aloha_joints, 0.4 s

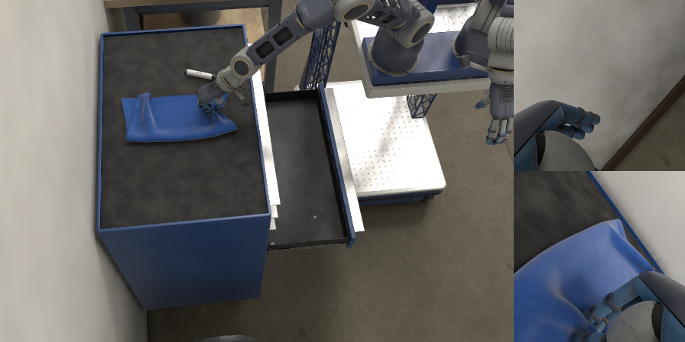R joints 60 43 -21 101 61 5 -42, 343 -715 406, 0 0 -100, 3 -100 0, 5, tips 12 25 105, 18 41 105, 4 43 105, -11 39 102. L joints -33 3 -1 108 -30 40 50, 617 -73 663, 0 0 -100, -100 0 0, 81, tips 13 10 103, 18 -89 104, 3 -89 105, -11 -90 102. Torso joints 605. Camera 1254 -731 1745, -46 8 -88, 12 99 3
[-0.571, 0.048, -0.009, 1.888, -0.515, 0.707, 0.873, 1.00, 0.013, 0.010, 0.103, 0.018, -0.089, 0.104, 0.003, -0.089, 0.105, -0.011, -0.090, 0.102, 1.040, 0.747, -0.375, 1.759, 1.057, 0.083, -0.733, 0.06, 0.012, 0.025, 0.105, 0.018, 0.041, 0.105, 0.004, 0.043, 0.105, -0.011, 0.039, 0.102, 0.605]

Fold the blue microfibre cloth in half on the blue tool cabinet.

[-0.571, 0.048, -0.009, 1.888, -0.515, 0.707, 0.873, 1.00, 0.013, 0.010, 0.103, 0.018, -0.089, 0.104, 0.003, -0.089, 0.105, -0.011, -0.090, 0.102, 1.026, 0.699, -0.408, 1.742, 1.025, 0.120, -0.732, 0.01, 0.015, 0.050, 0.096, 0.016, 0.027, 0.099, 0.004, 0.035, 0.101, -0.011, 0.039, 0.102, 0.605]
